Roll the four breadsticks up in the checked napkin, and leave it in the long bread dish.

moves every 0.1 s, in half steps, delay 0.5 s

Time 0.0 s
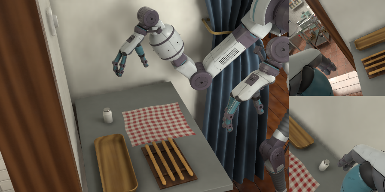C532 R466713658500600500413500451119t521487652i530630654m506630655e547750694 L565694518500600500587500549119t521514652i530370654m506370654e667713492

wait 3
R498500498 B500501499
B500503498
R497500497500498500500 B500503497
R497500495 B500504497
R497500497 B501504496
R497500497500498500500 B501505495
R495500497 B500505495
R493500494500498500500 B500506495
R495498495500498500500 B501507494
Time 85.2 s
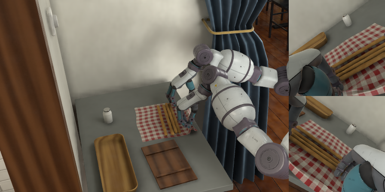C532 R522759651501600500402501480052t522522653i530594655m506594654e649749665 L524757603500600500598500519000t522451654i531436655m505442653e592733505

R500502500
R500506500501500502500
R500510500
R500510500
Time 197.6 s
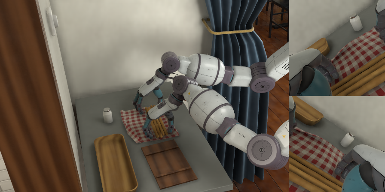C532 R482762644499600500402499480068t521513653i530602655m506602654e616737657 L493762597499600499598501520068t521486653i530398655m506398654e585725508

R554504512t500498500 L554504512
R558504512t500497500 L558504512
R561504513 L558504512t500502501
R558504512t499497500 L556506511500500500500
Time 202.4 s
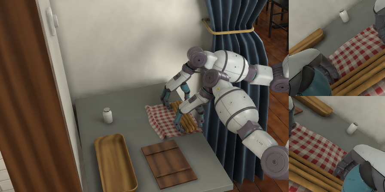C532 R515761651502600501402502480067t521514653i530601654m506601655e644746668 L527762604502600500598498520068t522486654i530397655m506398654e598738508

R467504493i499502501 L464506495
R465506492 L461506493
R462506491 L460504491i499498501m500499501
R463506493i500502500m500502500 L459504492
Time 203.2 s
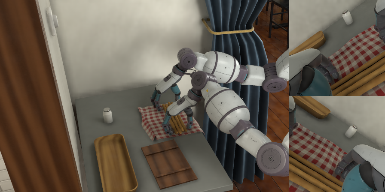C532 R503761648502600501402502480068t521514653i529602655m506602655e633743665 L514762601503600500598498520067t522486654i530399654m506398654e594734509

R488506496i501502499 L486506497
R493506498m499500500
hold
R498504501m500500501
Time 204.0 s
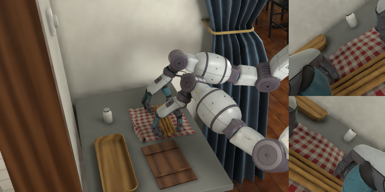C532 R493762646502600501402502480069t521514653i530603654m506603654e624740661 L503762599502600500598498520068t522486654i529398655m506398655e590731510

R500470500t500511500i500489500m500489500 L498470501t500489500i500511500m500511500
R509470501t500510500i500494500m500495500 L507470502t500490500i500506500m500505500
R523476504499500503500t500502500i500494500m500495500 L523478504499500503500t500497500i500505500m500505500
R544484509498500505500t500502500m500496500 L541488508500500504500t500497500i500504500m500503500
R565492514t500502499i500496499m500497499 L564494512499500503500t500499499i500503499m500502499e518518491
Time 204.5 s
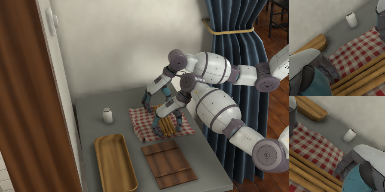C532 R493761646503600501402503480064t522516653i530600655m506600655e623739661 L502761599503600500598497520063t522484654i530400655m506400655e590731510

R575498517t501515497i499490497m500495498 L574500515t500492498i500506499m500503499e521520492
R571506514500500500500t500501500i499500500m500499500 L569504512t499500500i500501500m500501500e522520496
R555516509t500502500i500498500m500499500 L555514509t500497500i500503500m500501500
R533524507t499494501i500505501m500501501 L533522507t500502501i500498501m500499501
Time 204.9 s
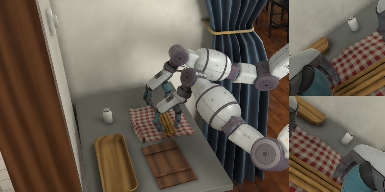C532 R495755647502600501402502480043t522527653i530590655m506591655e624739663 L504755599502600500598498520043t522473654i530410655m506410655e589730510

R514524503 L515522505i500498500
R504516500 L505516502
L501504502t500501500
hold
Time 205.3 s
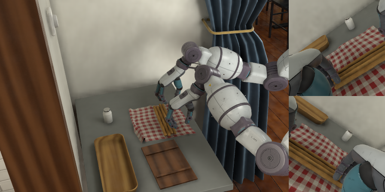C532 R509754650499600500402499480029t522535652i529582653m506586653e638744668 L518755602500600500598500520034t522469652i530415654m506413654e594735508

hold
hold
L500502500
R498512501 L500512500
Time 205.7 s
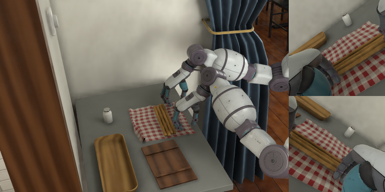C532 R514758651500600500402500480037t521529653i529587654m506587654e643745669 L523758603500600500598500520037t522471653i530413655m506412655e597737508

R498524501 L502522499
R500526500 L502526499
R500520500 L500520500
R500516500 L500516500
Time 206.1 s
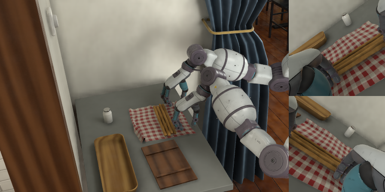C532 R514758651500600500402500480037t521529653i529587654m506587654e643745669 L523758603501600500598499520038t521471653i530413655m506412655e597737509

hold
R500514500t500499501i501500501m500501500 L500514500
L498512501
R498512501
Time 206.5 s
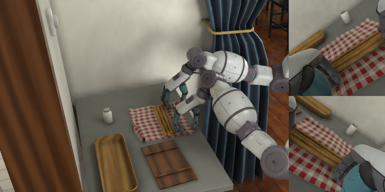C532 R514762651500600500402500480037t521529653i529587654m506587654e644746668 L523762603501600500598500520038t521471653i530413654m506413655e598738508

Rt501498501
hold
Ri500501500
Rt500501500i500498500m500499500 Lt500500501m500502500
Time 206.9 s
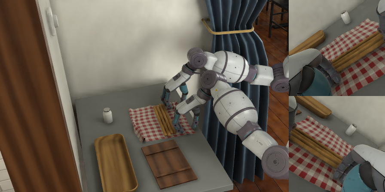C532 R514762651499600500402499480037t521530653i530587654m506587654e644746668 L523762603500600500598500520037t522471653i530413654m506413655e598738508

R499512498t500505500i500494500m500495500 L500510500t500496500i500504500m500505500
R500510500 L500508500t500495500
R500508500t501506500i500494500m500495500 Lt500495500i500504500m500505500
R500508500t501506500i500494500m500495500 L500508500t500495500i500504500m500505500
R500508500t501506500i500494500m500495500 L500506500t500495500i500504500m500505500
R501506502t500506500i500494500m500495500 L502508499t500494500i500504500m500505500
R503508501t500507499i500494500m500495500 L502508499t500494500i500504501m500505500
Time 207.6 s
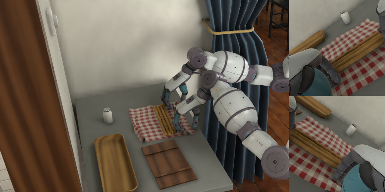C532 R514762650500600500402500480033t521531654i530584655m506585654e644746668 L524762603501600500598499520034t522470653i530414654m506416655e598738508

Rt500508499i500494500m500495500 L502508499t500494499i500504500m500505500
R503508501t500507499i500493499m500495500 L502508499t500493499i500505500m500505500
Rt500505500i500493500m500495500 L503508501t500494500i500507500m500505500
R503508501t500504500i500494500m500495500 L504508500t500496500m500505500
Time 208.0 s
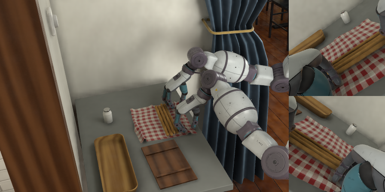C532 R514762651500600500402500480023t521534654i530577655m506579655e644746668 L524762603501600500598499520026t521467654i530419654m506421655e599739508

R503508501t500504500i500495500m500495500 L504510500t500496500i500506500m500506500
Rt500505500i500494499m500495500 L503510501t500495500i500507500m500506500
Rt500505500m500495500 Li500507500m500506500
Rt500506500m500494500 Lt500495500i500507500m500506500
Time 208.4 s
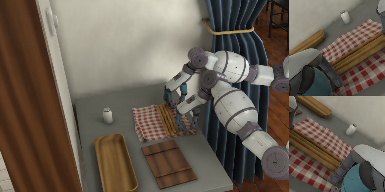C532 R515762651500600500402500480008t521542653i530569655m506573655e645746669 L524762603500600500598500520014t522460653i530424655m506427655e599739508

R498510501t500507500m500494500 Lt500495500i500508499
Rt500508499 Lt500494500
Rt501509498i500496499m500498499 Lt500494500
Rt502520493i499488496m501495497 Lt500494498i500505498m500502499
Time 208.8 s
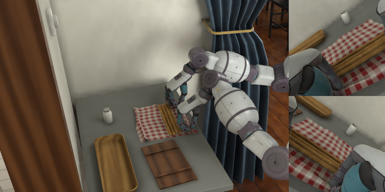C532 R516762651500600500402500480000t521546654i530563655m506567655e646746669 L525762603500600500598500520001t522455653i529431655m506434655e599739508

Rt503530488i498481492m501491495 Lt501483494i499512496m500506497
Rt504533485i498479490m501490495 Lt503472488i499519492m501509495
Lt504468485i499522490m501509494
Lt505469486i500522490m501508495
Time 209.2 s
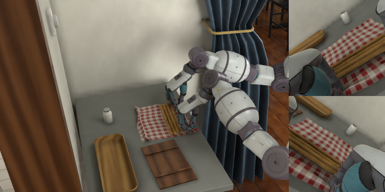C532 R516761651500600500402500480000t521549655i530562655m506561655e646746669 L525762604500600500598500520000t522451654i530436655m506439655e599739508

hold
hold
hold
R494498500 L493496498
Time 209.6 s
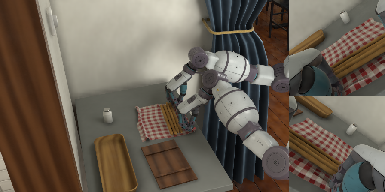C532 R516762651500600500402500480000t520552653i532561654m506558653e646746669 L525762604501600500598499520000t520448653i527437655m506442654e599739508

R489486500 L489486498
R487476499 L487476499
R490474497 L489474498
R497486497 L495484498
hold
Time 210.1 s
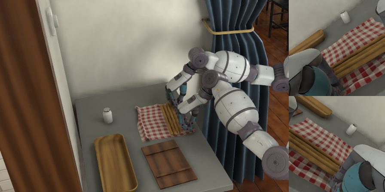C532 R516762651500600500402500480000t520553653i530562655m506558654e646746669 L525762604501600500598500520000t520448653i529437655m505443653e599739508

R500502500
Rt501499500i499502500m499506501 Lt501501500i500499500m501493502
hold
hold
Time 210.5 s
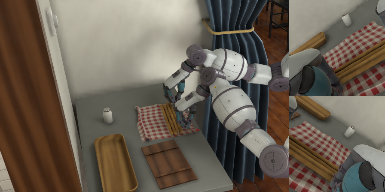C532 R513757650500600500402500480000t520553653i530562655m506558654e642745669 L523757603501600500598499520000t520447653i530437655m505443653e597737509

R502504499t502505498i500496498m500501500 Lt501495499i500504498m500498500
Rt503512496i500492497m501497498 L500504500t502486495i500509496m500503498
Rt503515495i499490496m501496498 Lt503484495i500510496m500504498
Rt504520492i499487494m501494497 Lt503485495i499510496
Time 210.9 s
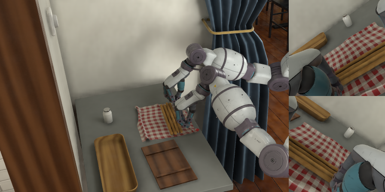C532 R513757650500600500402500480000t520553653i530563655m506559654e642745669 L523757603501600500598499520000t520448653i530437655m505442653e597737509

Rt504519493 Lt503483494i499512495m500504498
Ri499488495 Lt503488496i499509497m500503499
Rt505521492i499486494m500494497
Rt505520492 Lt503490497i499508497
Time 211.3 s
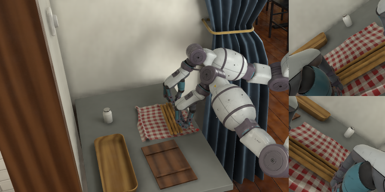C532 R513757650500600500402500480000t520552653i530564655m506564654e642745669 L522757603501600500598499520000t520448653i530436655m506437654e597737509

Rt504517494i499488495m500495498 Lt502494498i499506498m500501499
Rt504515495i498489496 Lt502495498i499505498
Rt504514495 Lt502494498
Rt504511496i500492497m500497498 Lt502490497i499507497m501502499
Rt503507498i500494498m500498499 Lt503485494i499511495m501504498
Lt503485495i499510496
Rt503511497i499492497m501497499 Lt503485494i499511495
Rt503509497i500494497m501498499 Lt504480492i499514494m500505497
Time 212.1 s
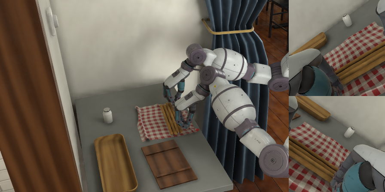C532 R513757650500600500402500480000t519554653i529564655m506563654e642745669 L522757603501600500598499520000t520448653i530436655m505437654e597737509

Rt503507498i500495498 Lt504481493i500513495
Rm500498499 Lt505479491i500515493m500506497
Rt503512495i499491496m500496498 Lt504480492i500515494
Rt503511496i499491497 Lt504483493i499513494m501505498
Rt503512496 Lt504481492i498514494
Rt504517493i499488495m500495497 Lt504482493i498513495
Rt503512496i499491496m500496498 Lt504480492i498514494m501506497
Rt503511496m500497498 Lt504481493
Rt504515495i499489496m501496498 Lt504483494i500513495m500505498
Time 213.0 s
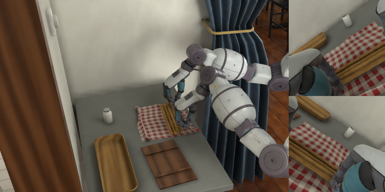C532 R513757650500600500402500480000t519554653i530564654m506564654e642745669 L522757603501600500598499520000t520446652i531436654m505437653e597737509

Rt504516494i499488495m501495498
Lt504486495i500511496m500504498
Rt504513495i500490496m500496498 Lt503492497i499507497m500502499
Lt503493497
Lt503491497
Rt504515495i499489496m501496498 Lt504485495i499511496m501504498
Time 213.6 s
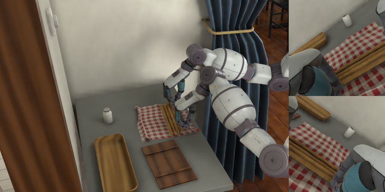C532 R513757650500600500402500480000t519554652i530564655m506563654e642745669 L522757603501600500598499520000t519446652i529436655m506437654e597737509

Rt504516494i499488495m501495498 Lt504480492i499514494m501506497
Ri499489495 Lt504484494i499512495m501504498
Rt503512496i499491496m500497498 Lt503488496i499510496m500503498
Lt504486495i499511496m500504498
Rt504514495i498490496m500496498
Rt504516494i498489496m501495498 Lt503487495i500510496
Lt503489496i500509496m500503498
Rt504513495i499490496m500496498
Rt504511496i500491496m500497498 Lt504486495i499511496m501504498
Lt504482493i499513495m501505498
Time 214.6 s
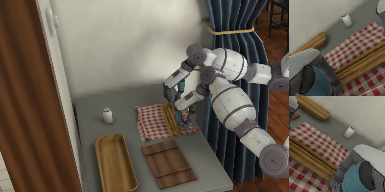C532 R513757650500600500402500480000t519554652i531564654m506563654e642745669 L522757603501600500598499520000t519446652i530435655m506437654e597737509

Rt504514495i499490496m501496498
Rt504519492i499487494m501494497 Lt503486495i498511495m500504498
Ri499486494 Lt503488496i498510496
Rt505520492
Rt505523490i498484493m500492496
Lt503488496i499509497m501503499
Rt505521491m500493496 Lt503489496i499509496
Rt505520492i500485494m501494497
Ri500485494 Lt503490497i500508497m500503499
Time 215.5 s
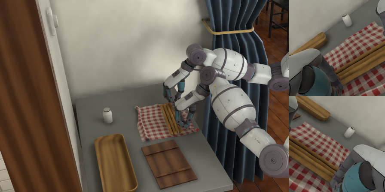C532 R513757650500600500402500480000t519555652i531564654m506563654e642745669 L522757603501600500598499520000t519446652i530436655m506437654e597737509

Lt504487495i500510496m500504498
Rt504518493i498487494 Li500511496
Lt503490496i499509496m500503498
Lt503488496i499510496
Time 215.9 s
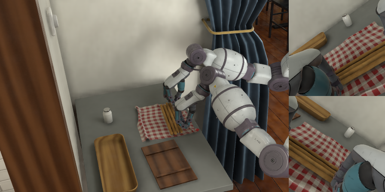C532 R513757650500600500402500480000t518555652i529564654m505563654e642745669 L522757603501600500598499520000t519446653i529435655m506437654e597737509

Lt504484494i499512495m500504497
Rt505520492i499486494 Lt504480492i499515494m501506497
Lt504482493i499513494m501505497
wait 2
Lt504479491i498516493m500506497
Rt505519492 Lt505478491m500507497
hold
Rt505520492 Lt505480492i500515494m501506497
Ri499485494 Lt504485494i500513495m501505498
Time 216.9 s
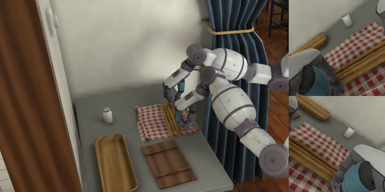C532 R513757650500600500402500480000t519555652i530564654m506563654e642745669 L522757603501600500598499520000t520445652i531436654m506437653e597737509

Lt504486495i500512496m501504498
Rt505519492i499486494
Rt504517494i499488495m500495498 Lt503488496i499510496m500504498
Lt503491497i498508497m500502499
Lt503492497i498507497
Rt504510496i499492496m500497498
Rt504508497i499493497 Lt503491497
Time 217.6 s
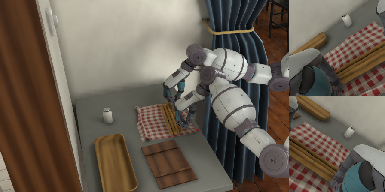C532 R513757650500600500402500480000t519555652i530564655m506563654e642745669 L522757603501600500598499520000t519445652i531436655m506437654e597737509

Rt504509497i499492497 Lt504486495i500510496m501504498
Rt505520492i499485494m501494497 Lt504485495i500511496
hold
Rt504517494i499488495m501495498 Lt503487495
Rt504516494 Lt503490496i498508496m500503498
Rt504515495 Lt503491497i498508497m500503499
Rt504512495i499491496m500496498 Lt503487495i499510496m500504498
Rt504512496 Lt504482493i499514494m500505497
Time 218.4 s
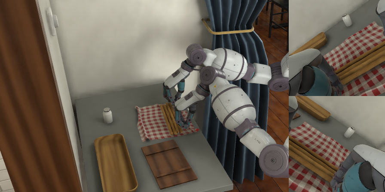C532 R513757650500600500402500480000t519555652i530564655m506563654e642745669 L522757603501600500598499520000t520445652i531436655m506437654e597737509

Lt504487495i499511496m500504498
Rt504516494i499488495m501495497 Lt504485495i499511495
Rt504514495i499489496m501495498 Lt504485494m501504498
Rt504515495 Lt504487495m501504498
Rt504515494 Lt504486495i499511496
Rt504510496i499491496m500497498 Lt504482493i498514494m501506497
Rt503507497i499493497 Lt504481493
Rt503510496i499492496 Lt504485494i499512495m500504498
Rt505521492i499485494m501493497
Rt505525489i499482492m501492496 Lt504487495i500511496
